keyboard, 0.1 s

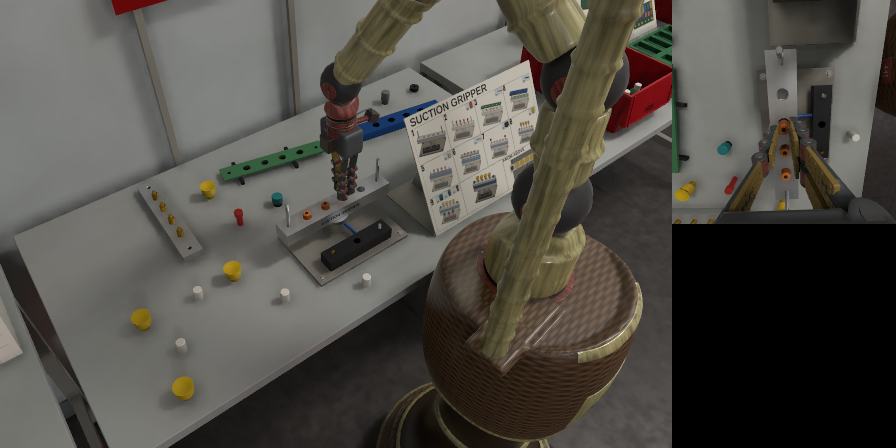R 7 884 960, 1 100 0, 59 0 -80, 17. Base. Camera 1018, -1 72 69, 100 1 0

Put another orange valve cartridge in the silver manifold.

> f2 x6
